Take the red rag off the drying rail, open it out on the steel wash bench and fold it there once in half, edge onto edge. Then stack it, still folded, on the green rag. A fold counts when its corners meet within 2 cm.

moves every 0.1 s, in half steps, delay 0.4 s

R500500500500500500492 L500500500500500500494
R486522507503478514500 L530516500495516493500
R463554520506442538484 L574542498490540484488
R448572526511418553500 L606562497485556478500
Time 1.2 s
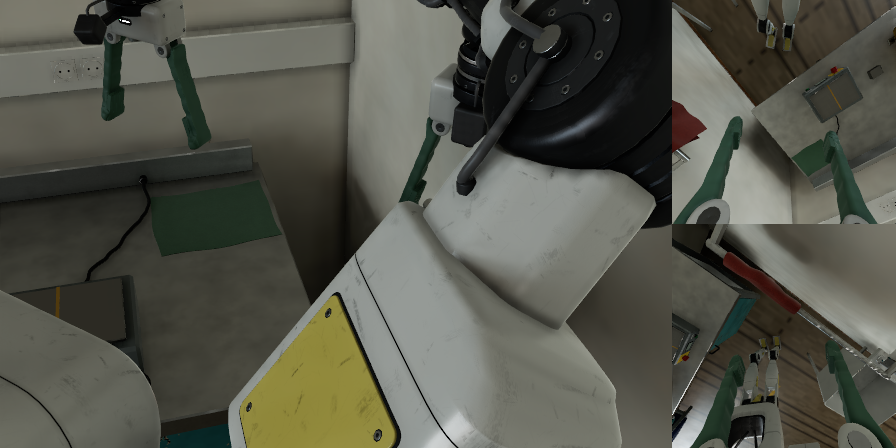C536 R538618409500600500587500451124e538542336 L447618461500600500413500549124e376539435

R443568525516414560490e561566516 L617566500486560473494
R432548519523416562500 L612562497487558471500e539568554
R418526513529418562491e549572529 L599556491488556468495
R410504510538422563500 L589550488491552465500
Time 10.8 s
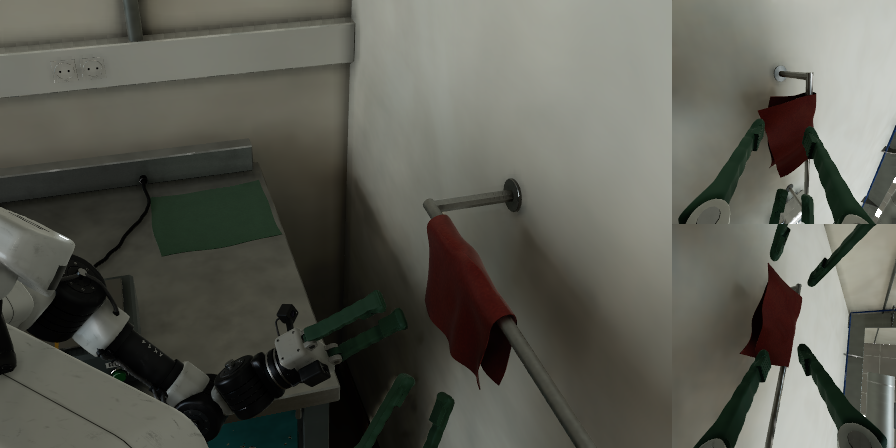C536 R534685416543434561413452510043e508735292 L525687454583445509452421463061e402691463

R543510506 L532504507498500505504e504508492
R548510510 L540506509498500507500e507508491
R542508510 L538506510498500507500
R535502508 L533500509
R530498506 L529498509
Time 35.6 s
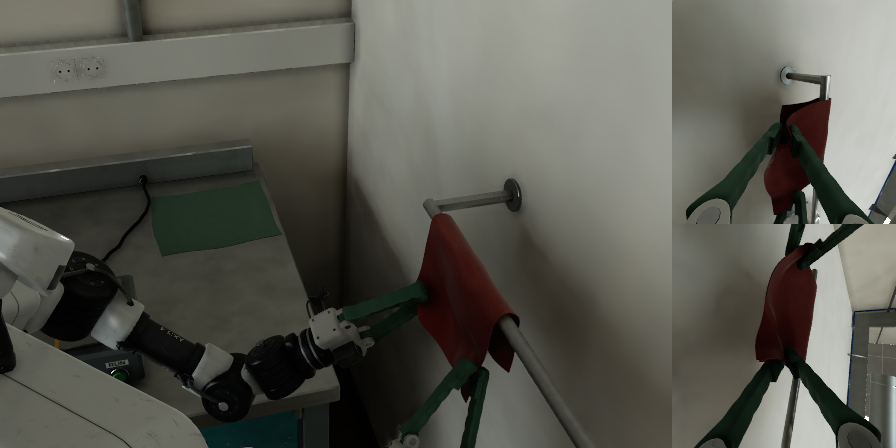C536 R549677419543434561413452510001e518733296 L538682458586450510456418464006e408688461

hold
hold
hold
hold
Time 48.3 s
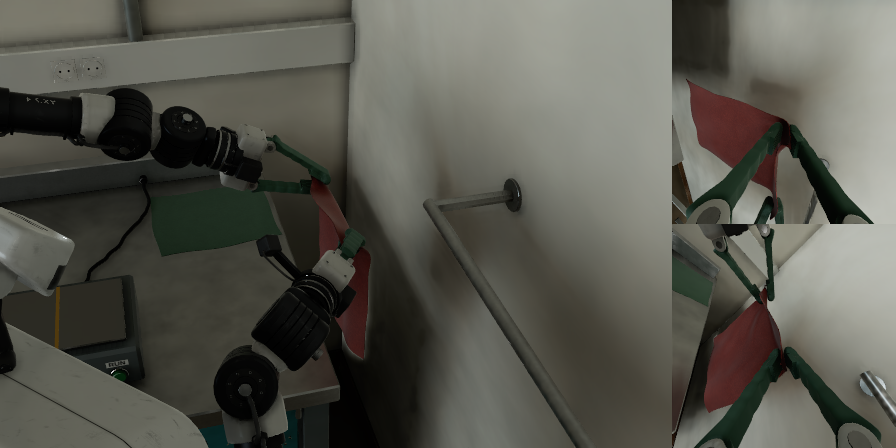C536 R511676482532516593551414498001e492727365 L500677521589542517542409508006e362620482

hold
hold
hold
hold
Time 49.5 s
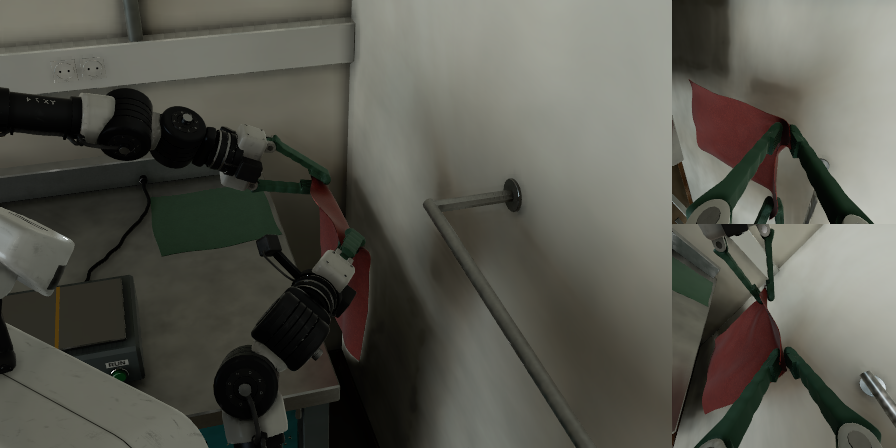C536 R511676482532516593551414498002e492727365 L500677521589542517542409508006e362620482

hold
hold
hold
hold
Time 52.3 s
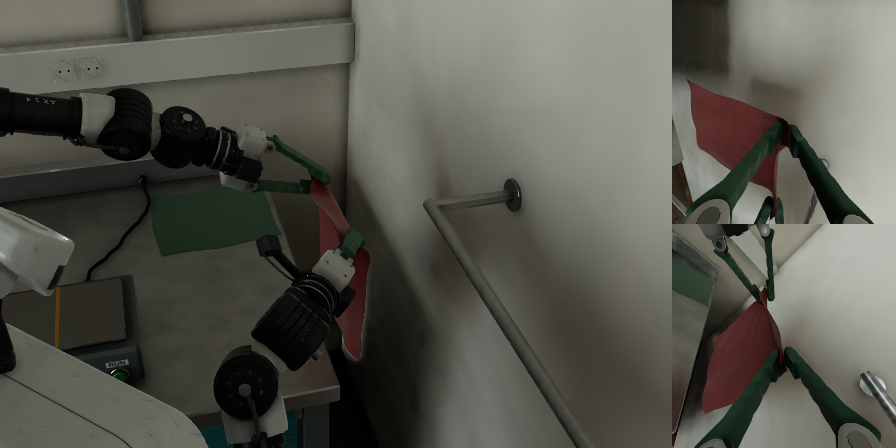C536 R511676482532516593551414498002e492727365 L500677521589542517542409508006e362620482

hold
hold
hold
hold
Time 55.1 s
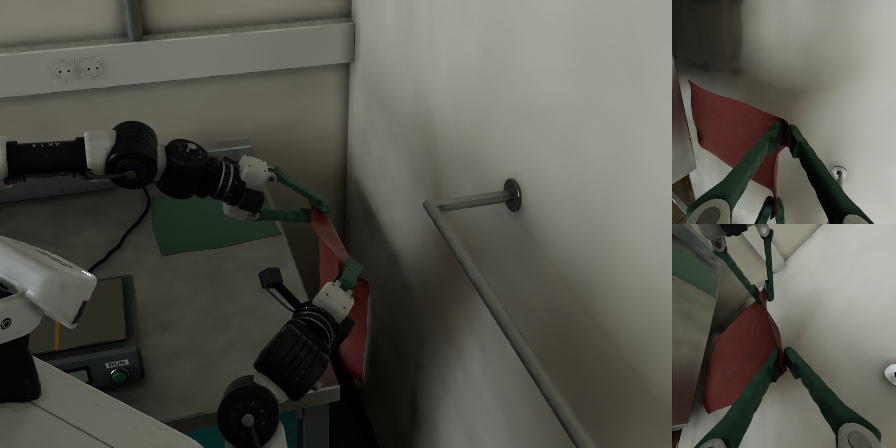C536 R511692482532517593551414498002e492740365 L500692521589543517542410508006e358649487

R500536500e497540503 L500536500e500570504
R500536500e499540503 L500538500e501574504
R499534498e498538505 L500534500e503576503
R499524498e494534513 L502524499e505568502
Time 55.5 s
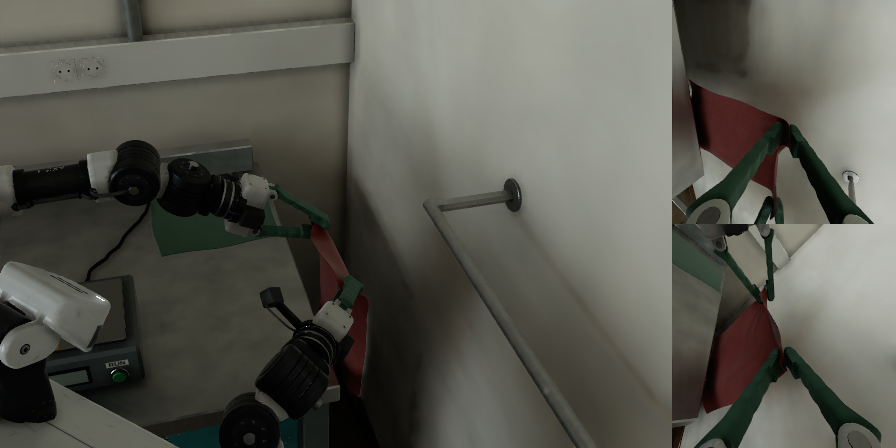C536 R511701482532517593551414498002e491749365 L500701521589543517542410508006e358665488

R500510500502500499500e493518511 L500508500502498499500e504548500
Re495504504 Le504524499
hold
hold
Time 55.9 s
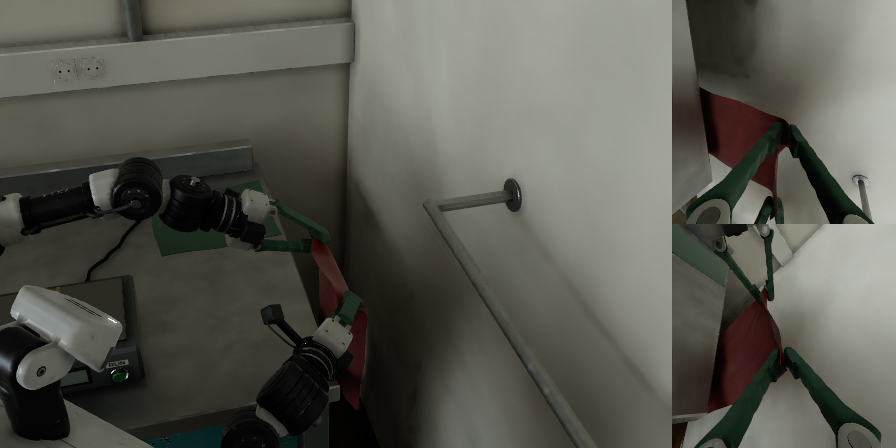C536 R511707482532517593551414498002e491758366 L500708521589543517542410508006e358681489

hold
hold
hold
hold
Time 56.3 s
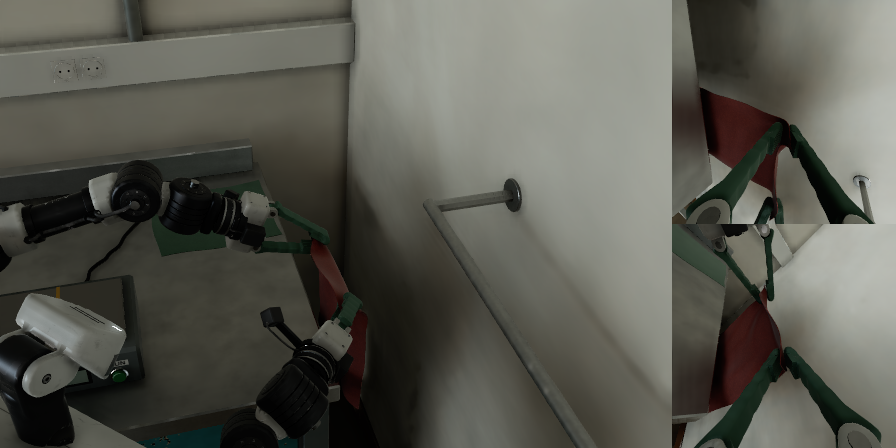C536 R511708482532516593551414497002e490760367 L500709521589542518541409508006e359687489

hold
R500500500
hold
hold
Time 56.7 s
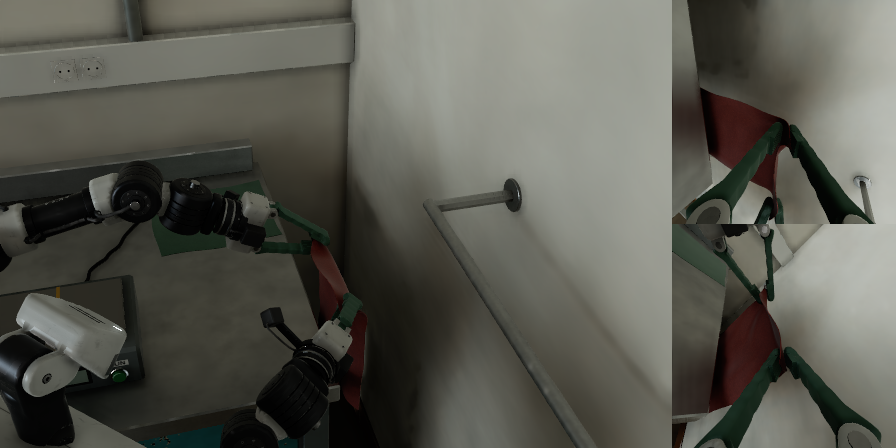C536 R511709482532516593551414497002e490760367 L500709521589542518541409508006e359687489

hold
hold
hold
hold
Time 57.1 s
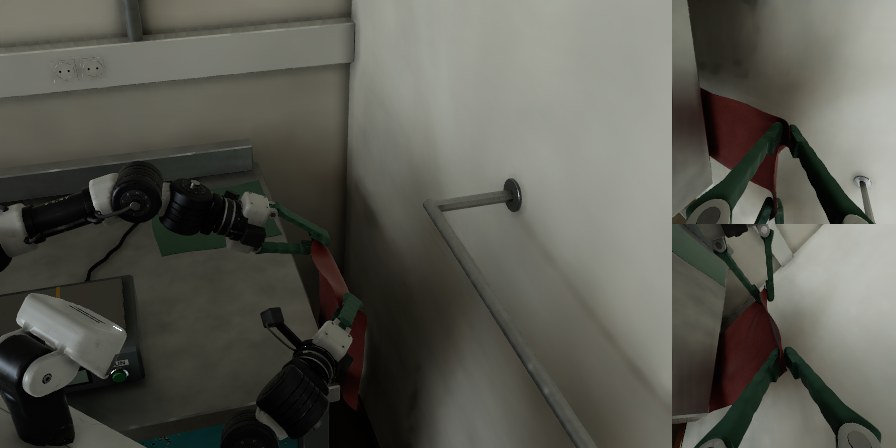C536 R511709482532516593551414497002e490760367 L500709521589542518541409508006e359687489

hold
hold
hold
hold
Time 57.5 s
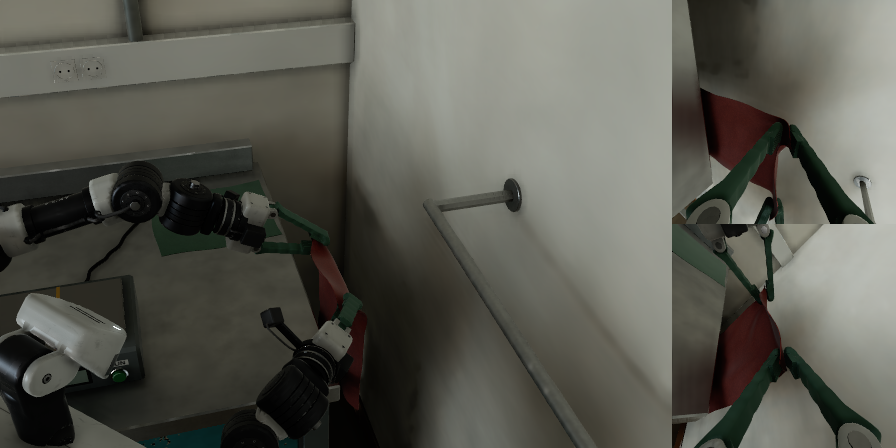C536 R511709482532516593551414497002e490760367 L500709521589542518541409508006e359687489

hold
hold
hold
hold
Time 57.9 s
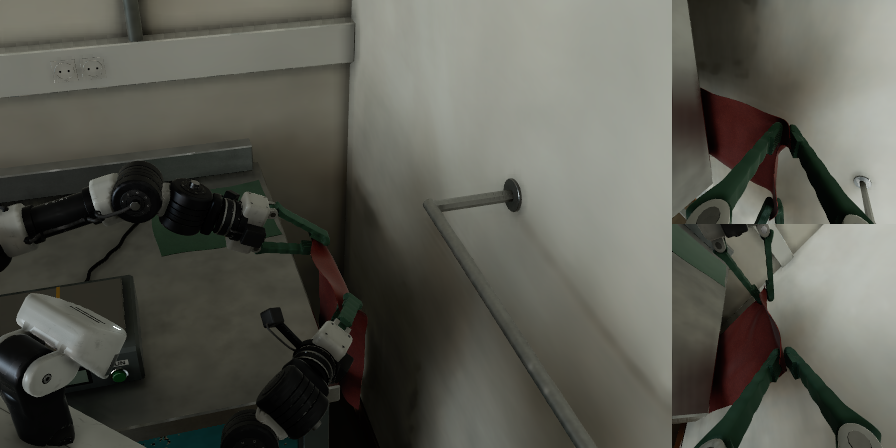C536 R511709482532516593551414497002e490760367 L500709521589542518541409508006e359687489

hold
hold
hold
hold
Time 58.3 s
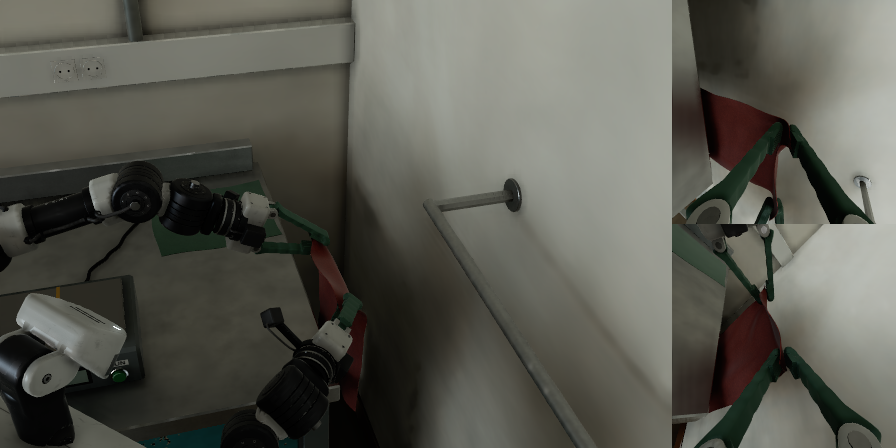C536 R511709482532516593551414497002e490760367 L500709521589542518541409508006e359687489

hold
hold
hold
hold
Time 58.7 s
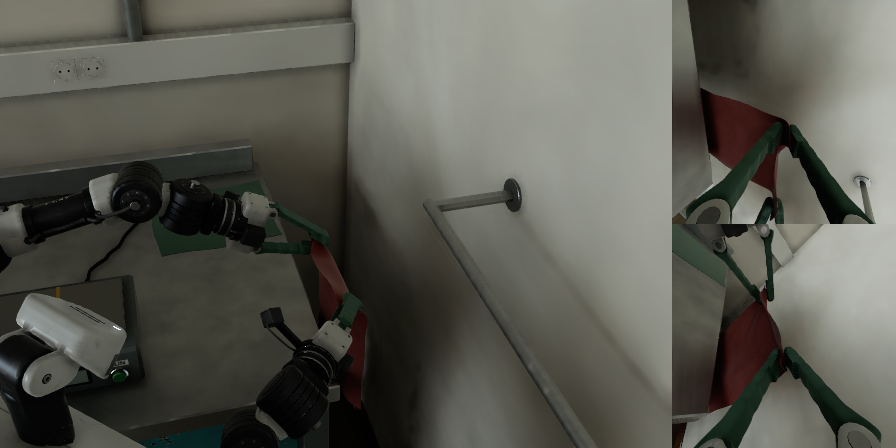C536 R511709482532516593551414497002e490760367 L500709521589542518541409508006e359687489

hold
hold
hold
hold
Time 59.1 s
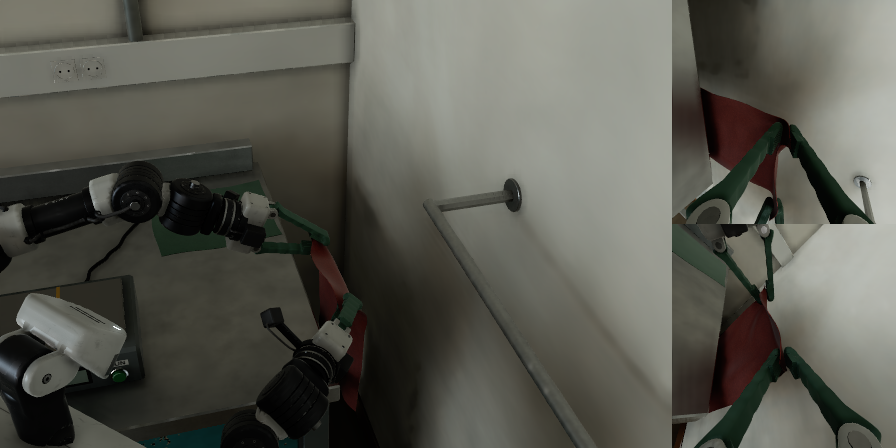C536 R511709482532516593551414497002e490760367 L500709521589542518541409508006e359687489

hold
hold
hold
hold
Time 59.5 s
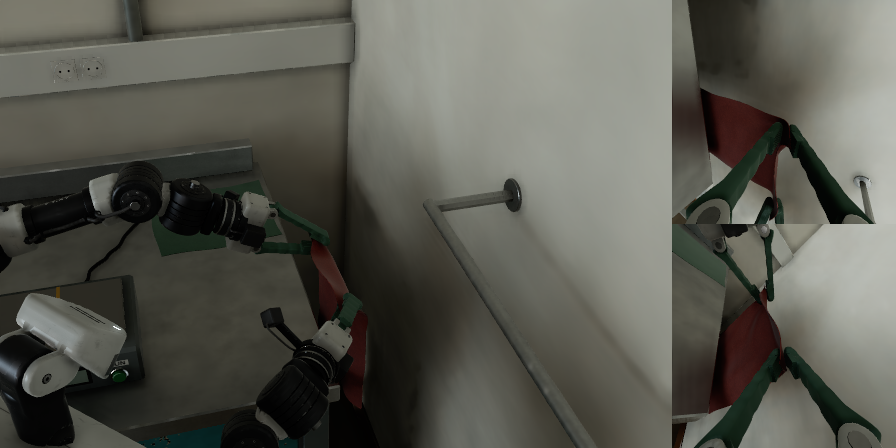C536 R511709482532516593551414497002e490760367 L500709521589542518541409508006e359687489

hold
hold
hold
hold
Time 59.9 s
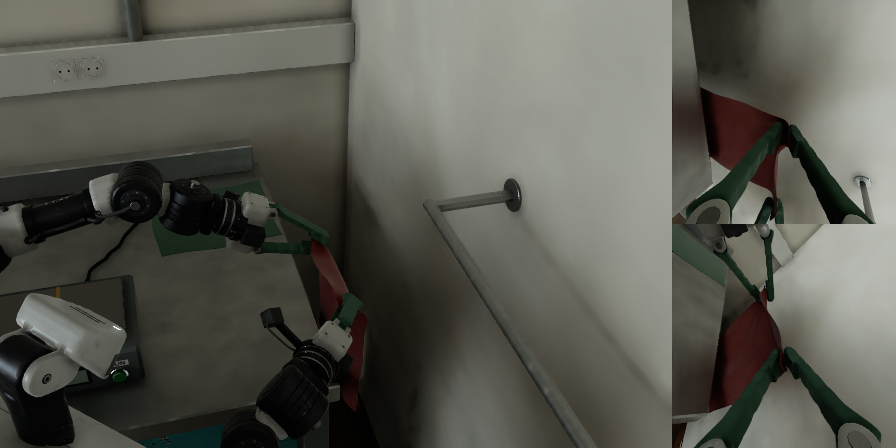C536 R511709482532516593551414497002e490760367 L500709521589542518541409508006e359687489

hold
Re507498502
Re534496507
Re559492510
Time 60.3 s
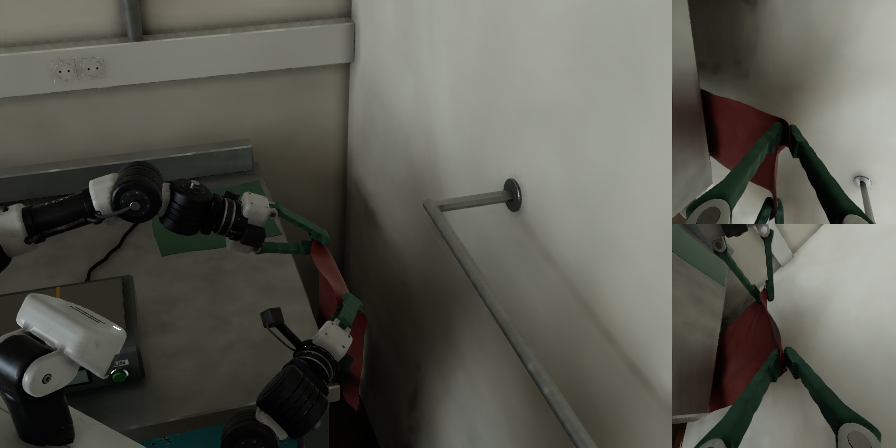C536 R511709482532516593551414497002e490760367 L500709521589542518541409508006e359687489

Re571486512
Re572482512
R500500500e569478515
Re566474516
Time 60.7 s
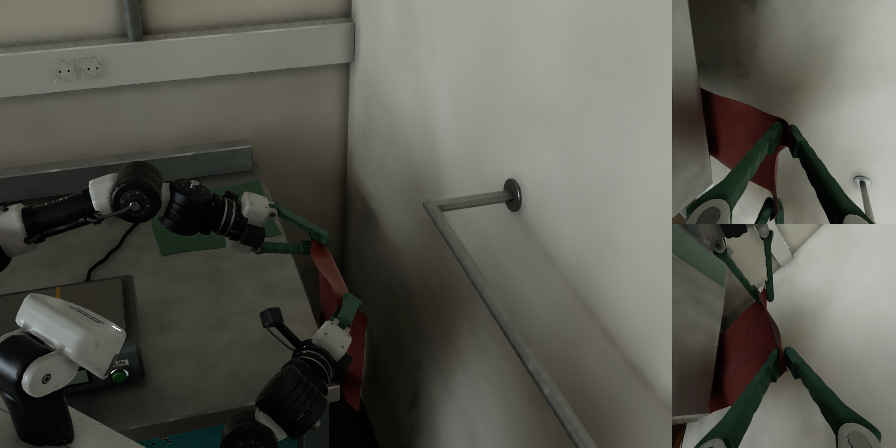C536 R511709482532516593551414497002e493760368 L500709521589542518541409508006e359687489

Re564470517
Re562468518
Re558464519
R490502497496496508500e551462522 L492502496497502503500
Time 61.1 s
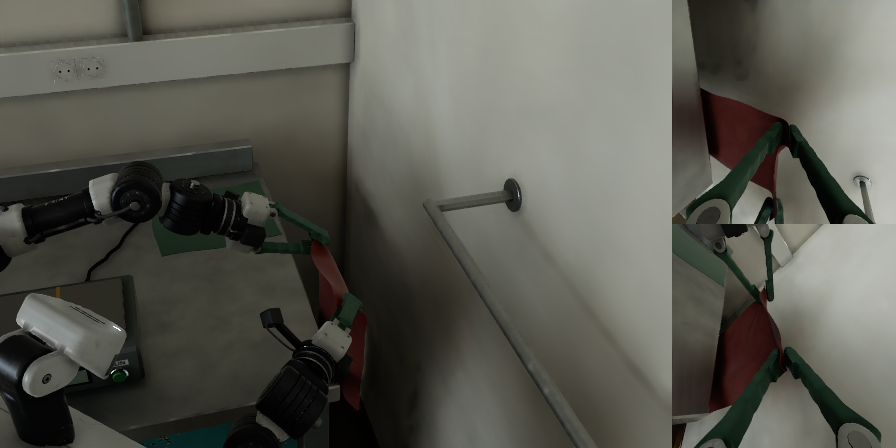C536 R511709482532515593551414497002e508757370 L500709521589542518541409508006e359687489

R469508492492490524500e541464525 L473508491494502513500
R457516488486486537500e506484517 L457512488491500521500
R448520485483484540500e480498514 L450514484489500523500
R441520483483484540500e502486518 L448518485489500523500
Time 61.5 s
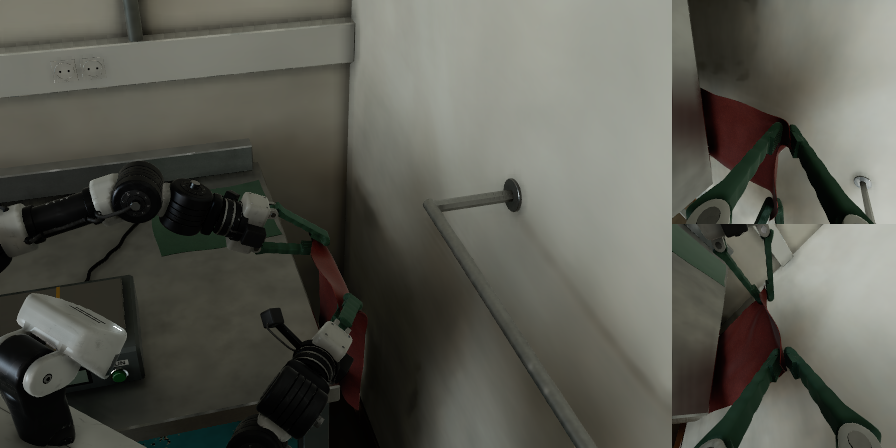C536 R511709482532516593551414497002e520752373 L500709521589542518541409508006e359687489

R436524483483488540500e525476521 L443524485489500523500
R436528483482490539500e519480510 L441528483490502525500
R428530479481492535500e498498505 L438530482490502525500
R426530478482494532500e478512499 L436532481492502524500
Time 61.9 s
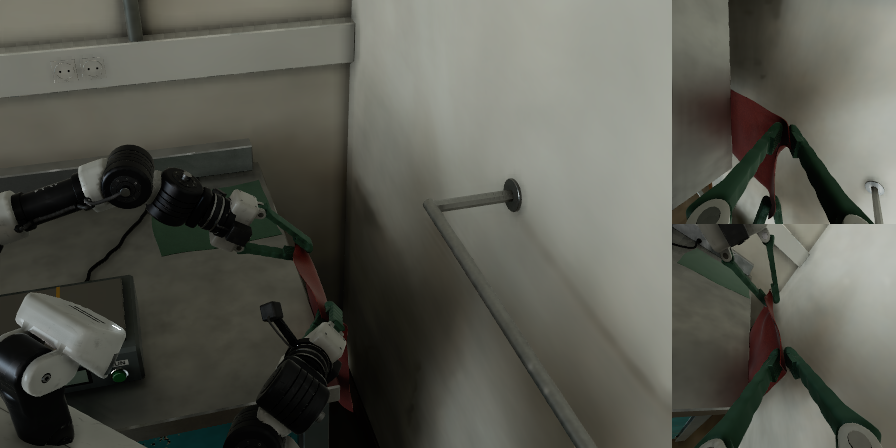C536 R501712479516531594571431511001e523747377 L491712518582555514554417514006e356682489

R426532478483496530500e459524494 L436534481492502524500
R426536478483498530500e452526492 L436538481492502524500
R428538479484500527500e461518497 L436540483492502524500
R428538479486500524500 L438540482492502524500
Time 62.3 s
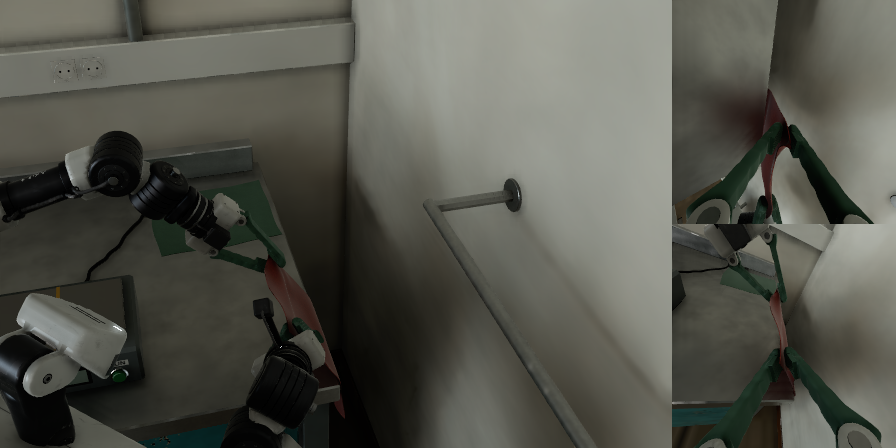C536 R487718475500545589586455523001e527744380 L478718514571569509567428519006e353677489

R432538482486500520500 L438538482492502524500e496478500
R436536481487498516500 L441536483492502524500e492462496
R438534482488498513500 L445536484492502524500e499454496
R441532483489498510500 L448536485492500524500e506454498
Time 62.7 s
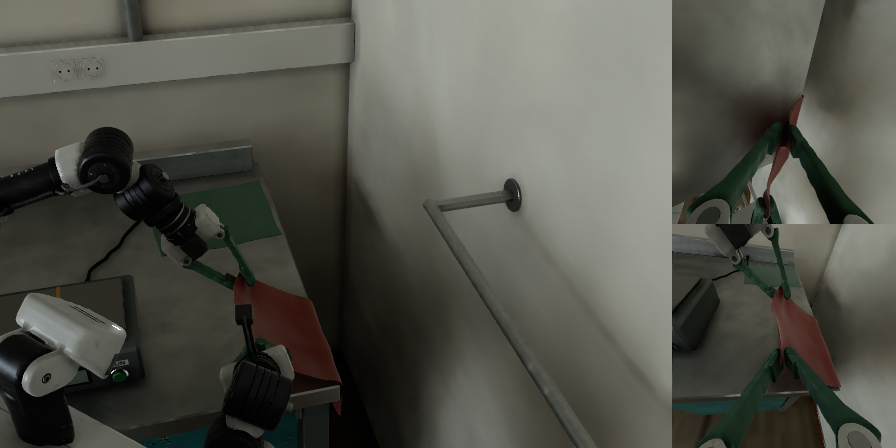C536 R471726470489554583593476528001e519747379 L464726510558581504579442522006e349674489

R443532485490498508500 L448536485492500524500e507466495
R448530485491498505500 L450532486493502522500e508468497
R450526486493498505500 L455530487493502522500e515470499
R455522487493498505500 L459524487493500522500e519466499
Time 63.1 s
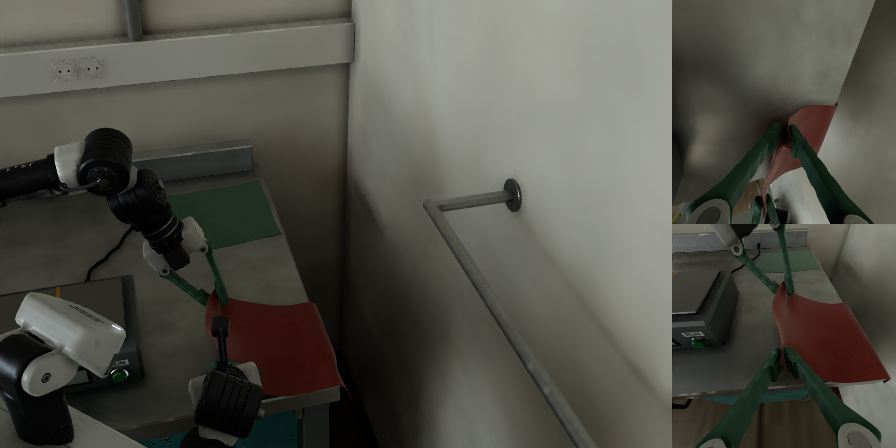C536 R457734467482560578595490529001e514749379 L451734507544590498587458524006e348668488

R459522487493498505500 L461524487491500522500e527468499
R464518490494500502500 L464522490492500520500e528470496
R467516491494500502500 L468518493492500520500e533470496
R476512494 L475514494493500515500e526474497
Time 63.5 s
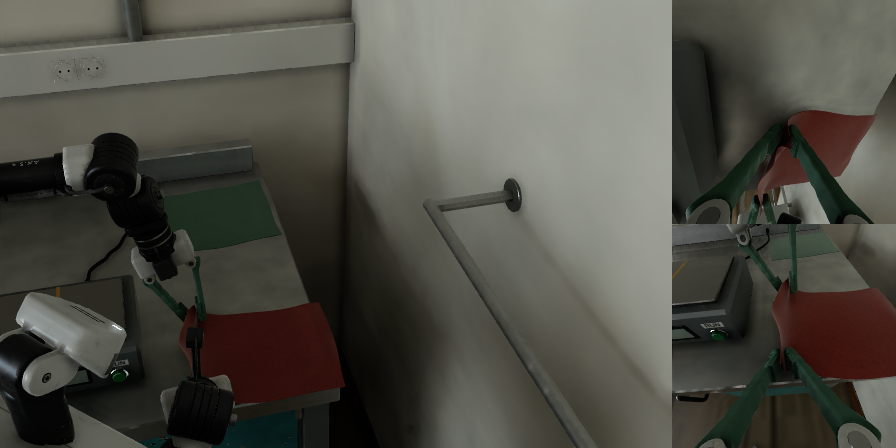C536 R446740464479564574595495531001e510749381 L441741504529596493593474526006e349661488

R487506494 L488506496
hold
L500502500501500502500
hold
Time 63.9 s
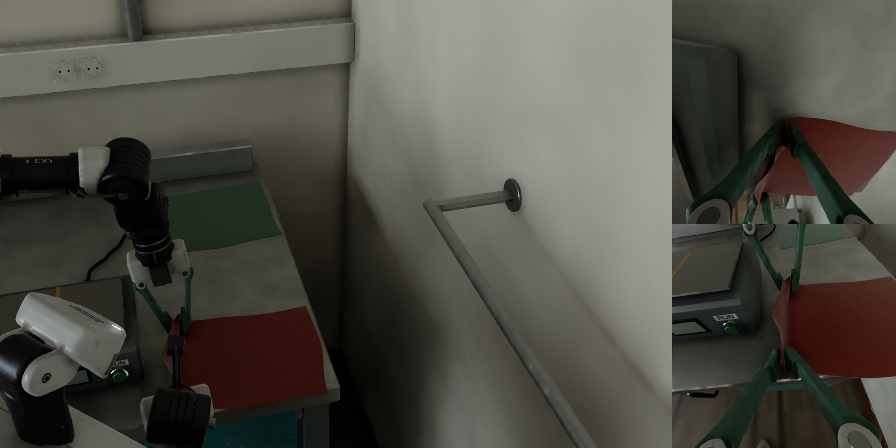C536 R438744461478567571595498531001e507748382 L433746502515598487596489527006e354654487

hold
hold
hold
R514476503500500504500 L512476504499502498500e511474494
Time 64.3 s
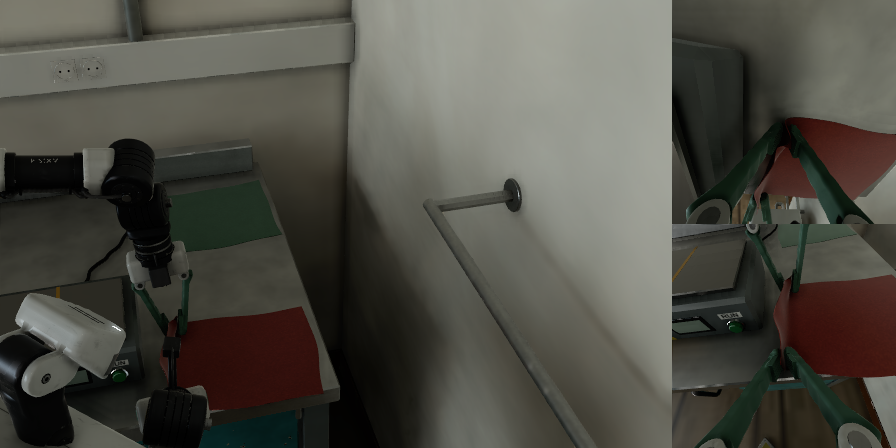C536 R437744461478567571595498531001e506748383 L433746501512598487596492527006e356652487

R528450507500500511500 L525454506e522456490
R537440508502500512500 L537444508499500498500e528458490
R541444506503502508500 L539448507499500498500
R549448512504502505500 L544452509501500497500
R552452515505502502500e509498501 L551456511501500497500
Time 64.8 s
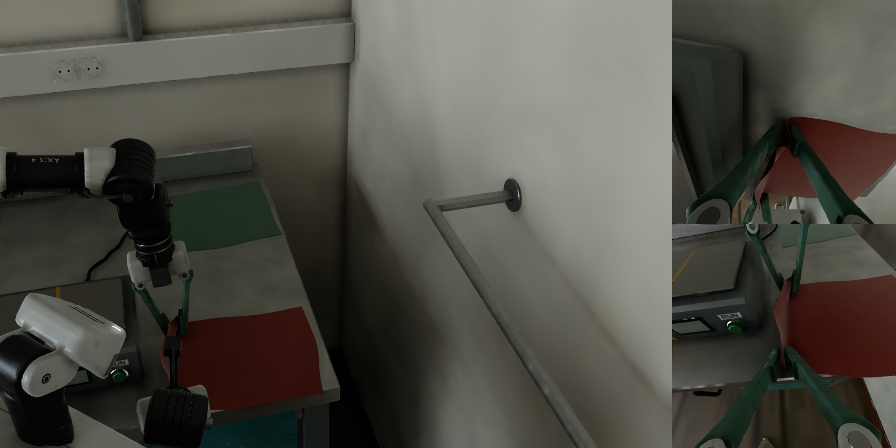C536 R438742461477567571595499531001e506748383 L433745502513598486596491526006e357651487

R558462513504504500500e504506492 L555462510
R564468513506504498500e512502493 L560468512502500499500
R569480513505504496500e514502493 L564482513504500499500
R568494516e515502494 L564494513
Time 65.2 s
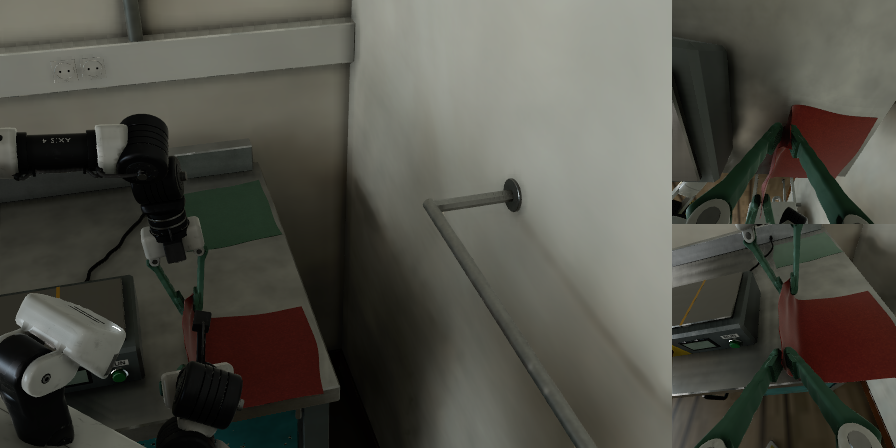C536 R446731463473564572595505531001e508747384 L440734503514598486596490526006e365643485

R568506516499504496500e512504491 L562506513502498499500
R567516514498504494500e509508488 L562516513
R562524513497502492500 L560524512504500500500
R555530512495502493500 L553528510
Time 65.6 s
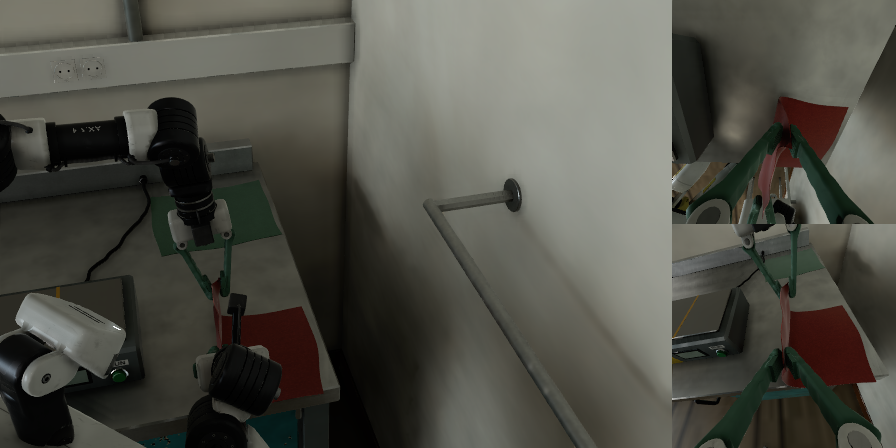C536 R459723465474561575595504530001e509748383 L453727506515598487596489526006e378640482

R547534511493502494500e485516482 L546530509505500502500
R541538508494502496500e471522479 L540536509
R534540507494502496500e473520480 L532536507505500502500
R530540506494502496500e484512487 L528534507
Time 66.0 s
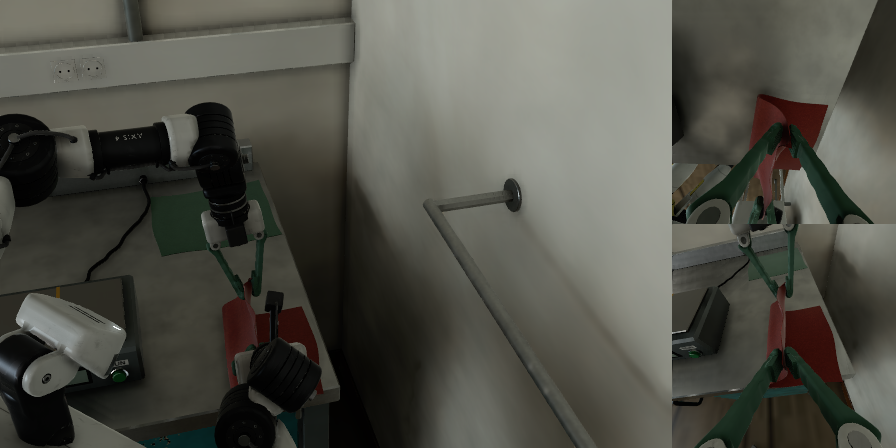C536 R475726469478563574596501528001e510750380 L468729509515598489596489527006e394642479

R524536506495500498500e490508491 L523532504503498501500
R518532504495500498500e488508491 L517532505503498503500
R514530503e490508491 L512532504
R511526502497502497500e490506491 L511526502503500501500
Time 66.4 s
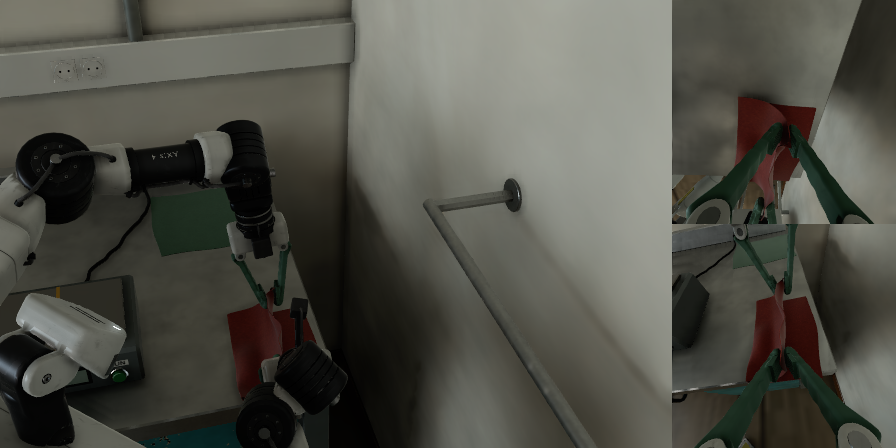C536 R483733471480567572596499527001e505754376 L476736510513599491596490526006e406648476

R506518500e493504494 L506516500
L503504501
R500500500500500500500
hold
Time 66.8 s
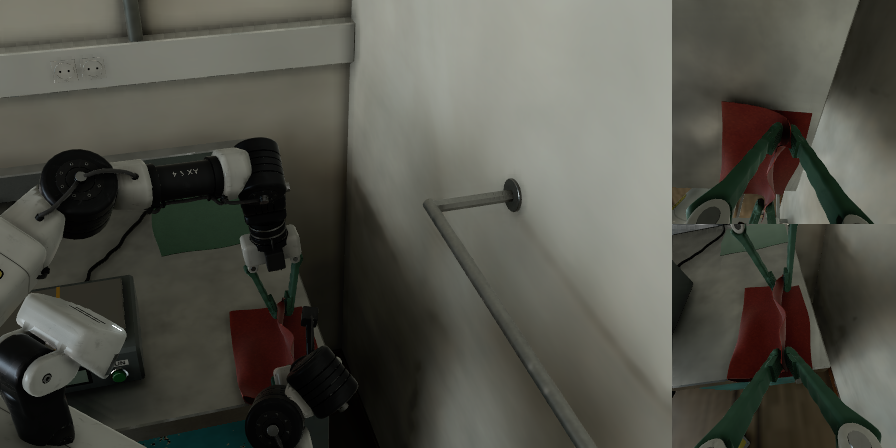C536 R488741472482570569596498527001e502755374 L481743511511599493596491527006e413653474

L500502500
hold
hold
hold
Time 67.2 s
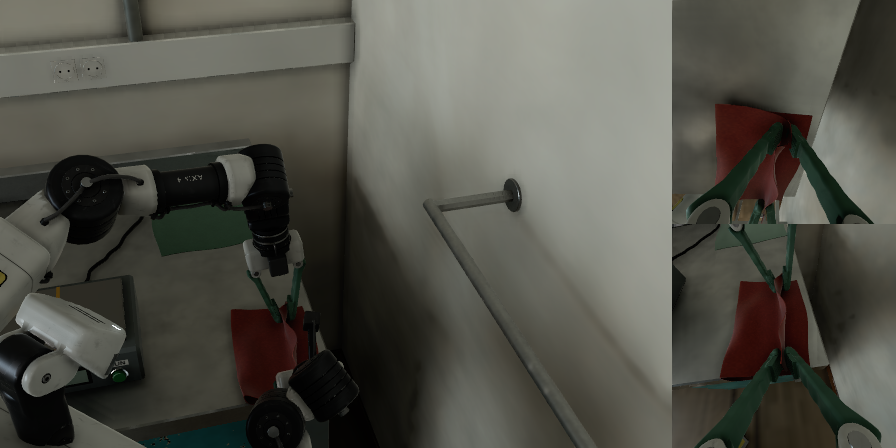C536 R489743472482571568596498527001e501756373 L481745511511599493596491527006e414654473

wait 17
R507500502500500500513 L507500502500500496509
R514500503500500500527 L514498503502500493523
R515500505 L515498505501500491500
R515498505500500500529 L515498505500500489533
R515498505 L515496505500500489500
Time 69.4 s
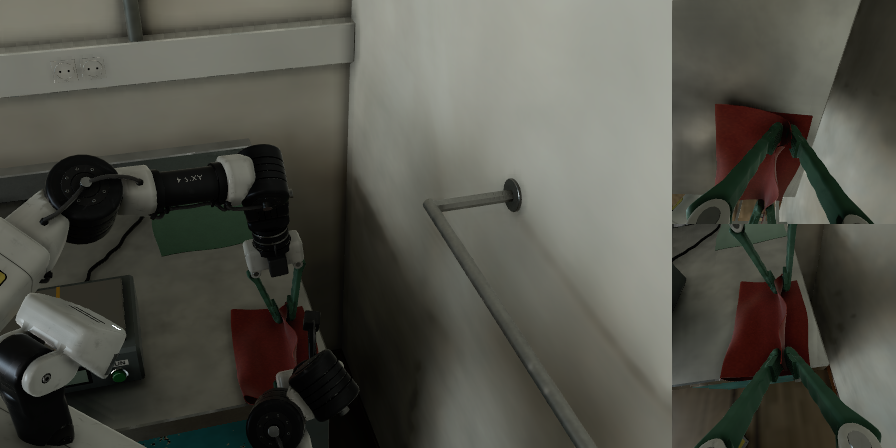C536 R489743472482571568596498527001e501756373 L481746511511599494596491527006e414654474

R516496503 L514494503501500491500
R517484494 L512480504501500491500
R516468486501500497500 L508462505501500491500
R512456481502500493500 L503448503502502493500
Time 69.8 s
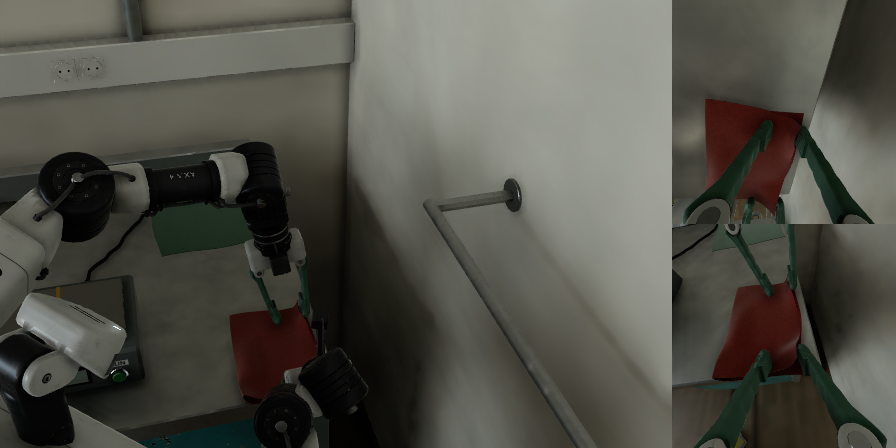C536 R493743473482571568596498527043e500755374 L485745512518598494595484527042e411654475

R509452479503500486500e575478507 L497446499502502495500
R509452479505500479500 L490452489502502499500
R512454481507500474500 L479460478501502502503
R516458479508498469500 L467472463500504506503
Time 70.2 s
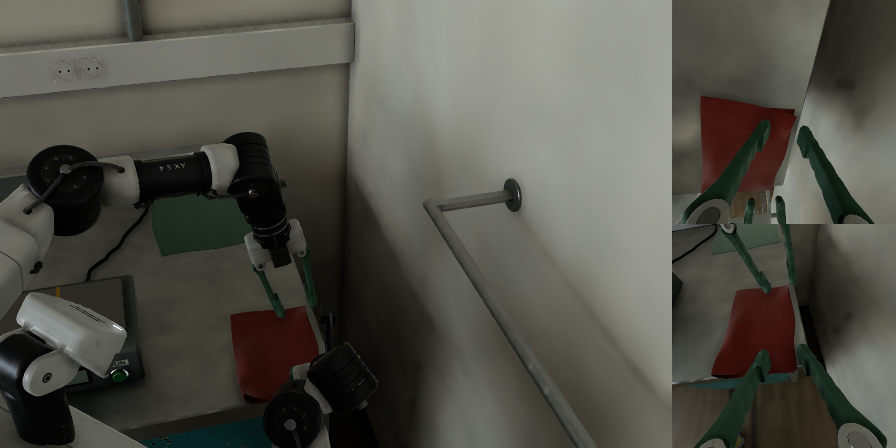C536 R496738471483571569596497527043e504754375 L487739513524597495594478526044e407653477

R517464477509498467500 L457484452499504509500
R521470475509498467500 L451496441500502511500e456476508
R525474474509498467500 L445502437500502511500e456478508
R526474473509498467500 L444506433499504513500
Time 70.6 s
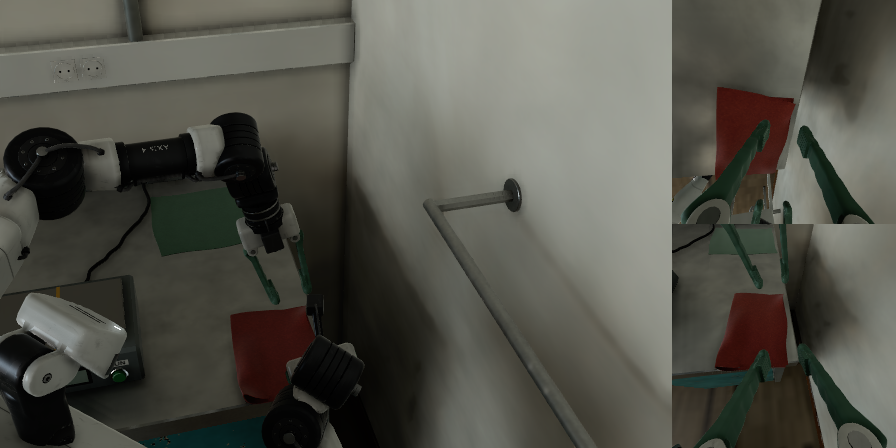C536 R498728467496569572594479526043e522749376 L484729510524597496594478524046e401646478

R525476476510498469500 L449504436498502511500
R515486484506498481500 L468504459499502509500
hold
L498502501
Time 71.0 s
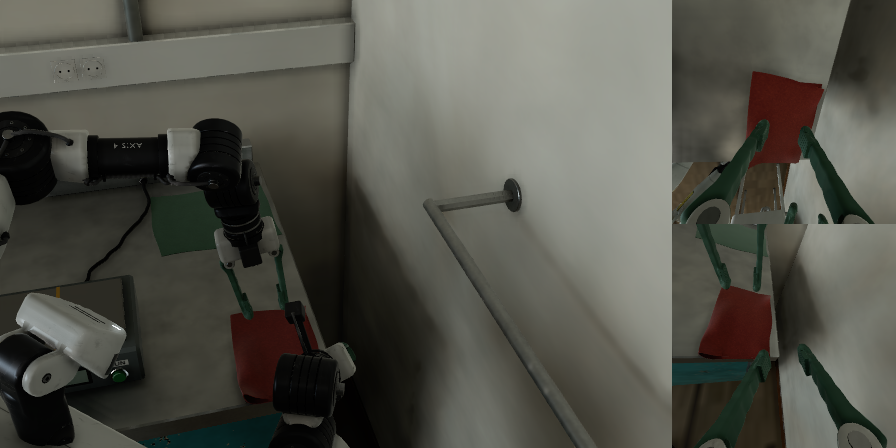C536 R503722461513563577585453524043e540740373 L473729497517599496596484522047e391641480

L501502502
L500504500
L500522496501500504500
L499544492503500508500e518508498
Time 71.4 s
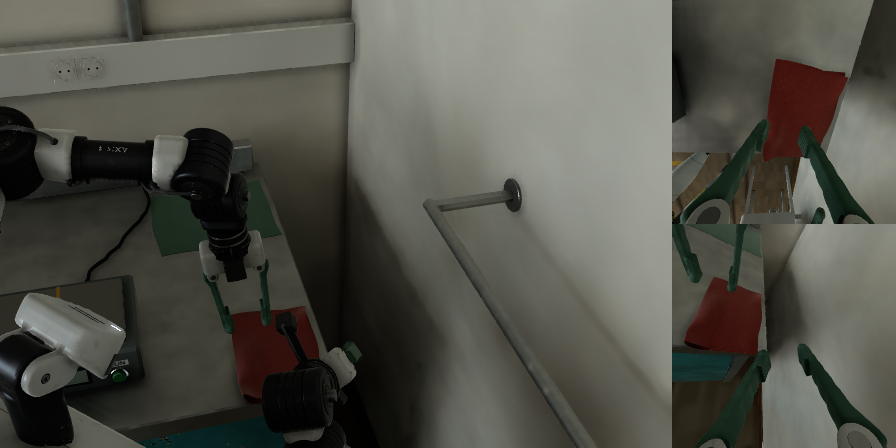C536 R506719459520558579579442522043e550734370 L467729490512599497597489521047e387639480

L499556492503500509500e525502493
L498552494505500507500e525502493
L497546492505500507500e521514499
L495542493502500506500e518522502
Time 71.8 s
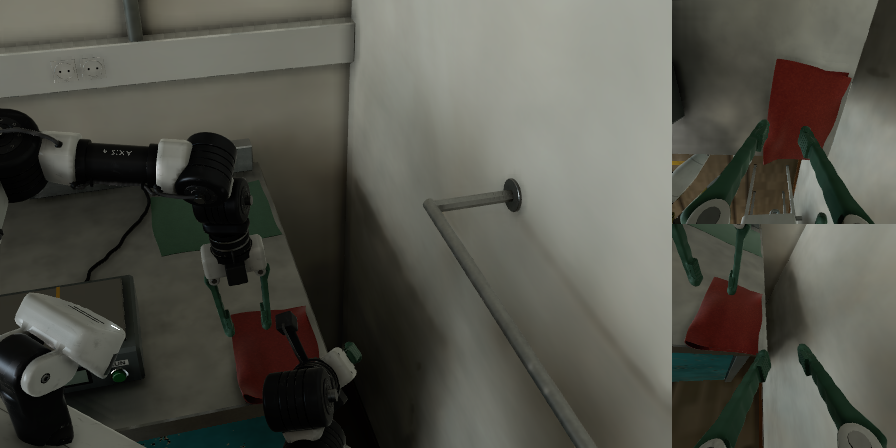C536 R506719459520558579579443523043e549734370 L467732490510599497597491521047e388640480

L499536496501500504500
L499528498501500504492
L502514499
L504514500500500500484
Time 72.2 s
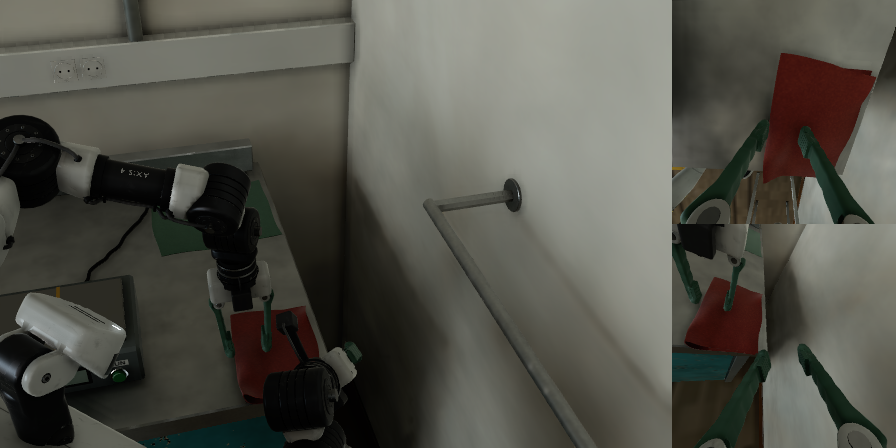C536 R506719459520558579579443523043e549734370 L467743488504600499598496521047e394642479

L507514502
L505514502499500503490
L507514502
L505512502499500503490
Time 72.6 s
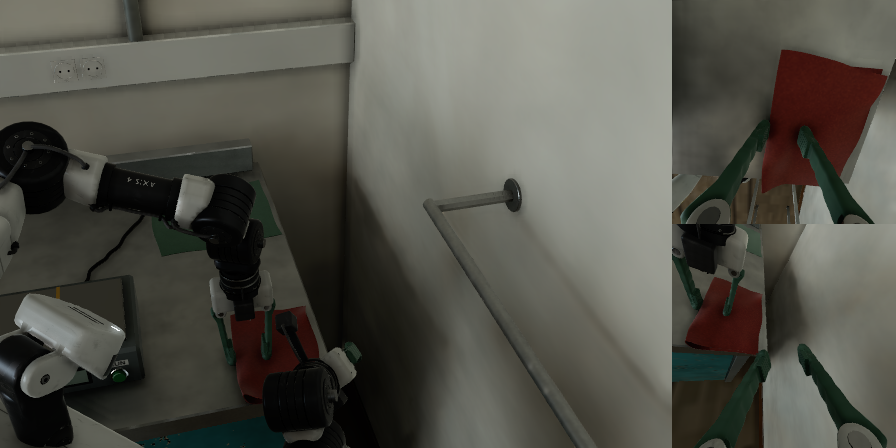C536 R506719458520558579579443522043e549734370 L467747488503600501598497521041e396645479

L508514504
L506514504499500503491
L505512502
L505512502499500503495
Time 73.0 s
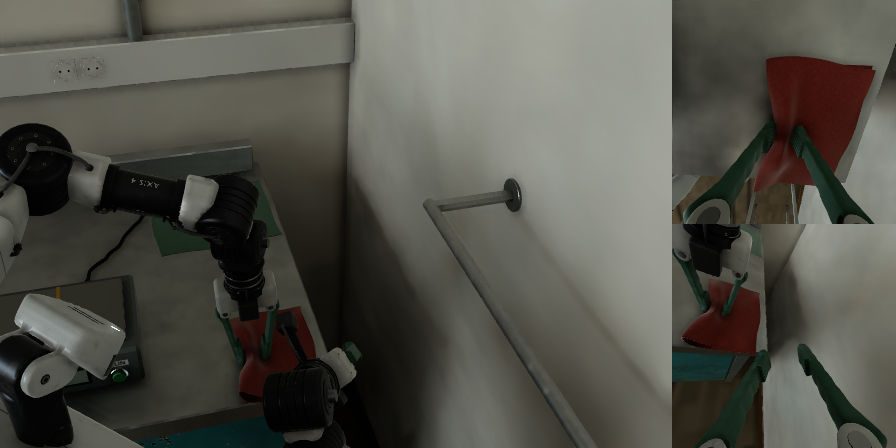C536 R506719458520558579579443523043e549734370 L469747488503600500598497521023e398645479

L507512502501500502495
L507512502
hold
hold
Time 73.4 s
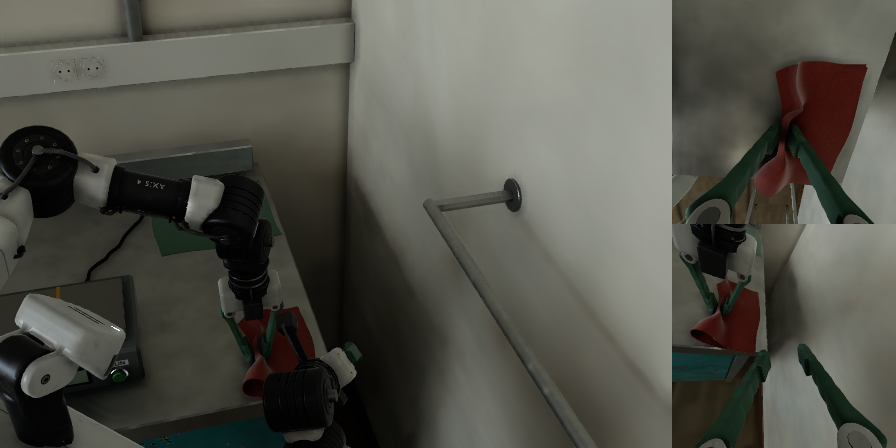C536 R506719458520558579579443523043e549734370 L471747489503600500598497521007e400646478

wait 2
L494498502498504505500
L490484502497508510500
L488472502498510511500
L488468502499510509500
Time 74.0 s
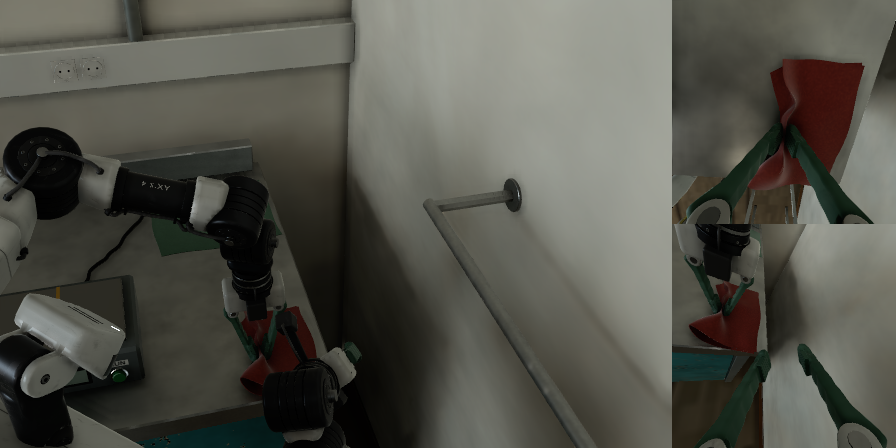C536 R506719458520558579579443523043e549734370 L472747489503600501598497521003e401646478

L492478501500506504500
L496492500499502503500
hold
hold
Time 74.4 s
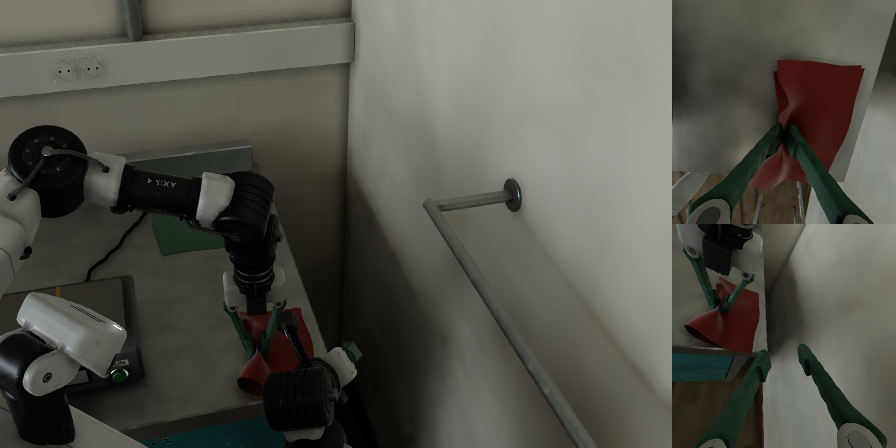C536 R506719459520558579579443523043e549734370 L470744489497600499599503516003e404643476

L502500499
hold
hold
hold
